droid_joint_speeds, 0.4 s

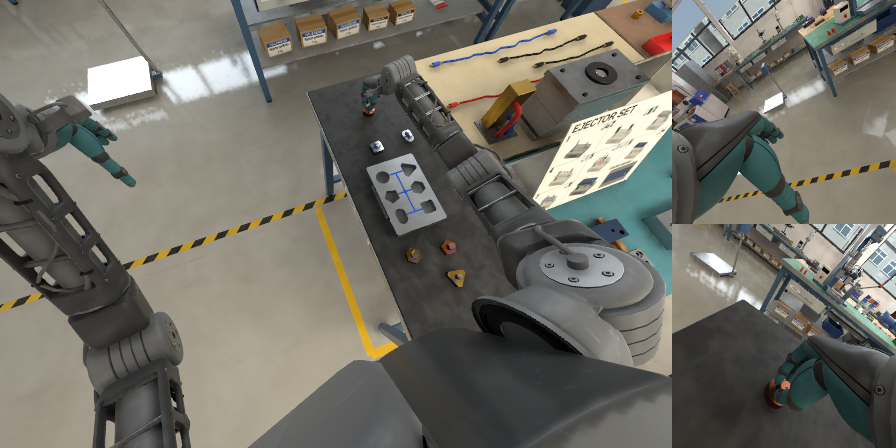R joints 37 38 -15 59 33 -58 10, 672 -521 38, 0 0 -100, 96 -27 0, 9, tips 15 37 124, 24 56 124, 5 66 125, -10 41 57. L joints 56 8 -19 92 14 -107 20, 642 154 328, 0 0 -100, -100 0 0, 96, tips 15 12 123, 21 -106 124, 4 -106 125, -13 -107 122. Torso joints 400. Base. Camera 202 -30 685, 25 -18 -95, -59 -81 0

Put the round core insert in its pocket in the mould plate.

[0.01, 0.00, 0.00, -0.01, 0.00, 0.00, -0.01, 1.00, 0.000, 0.000, 0.000, 0.000, 0.000, 0.000, 0.001, -0.004, -0.002, -0.003, 0.004, -0.003, 0.00, 0.00, 0.00, 0.00, 0.00, 0.00, 0.00, 0.00, 0.000, 0.000, 0.000, 0.000, 0.000, 0.000, 0.000, 0.000, 0.000, 0.000, 0.000, 0.000, 0.000, 0.000, 0.000, 0.000]
